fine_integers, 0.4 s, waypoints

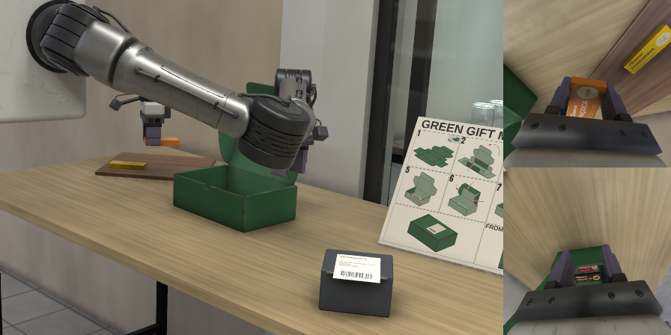R 487 -256 162, 0 0 -100, -98 -19 0, 46. L 435 296 122, 0 0 -100, 31 95 0, 49. Base. Camera -423 -1490 532, 54 81 -24, 84 -54 4
48739,-25583,16183,24209,-20008,31,4561,43499,29620,12227,-4870,-31019,-23,4930,0,0,0

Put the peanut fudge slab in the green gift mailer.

48769,-25582,16175,24213,-20012,32,4561,41109,14812,11917,-1977,-31338,57,4456,-1,0,0
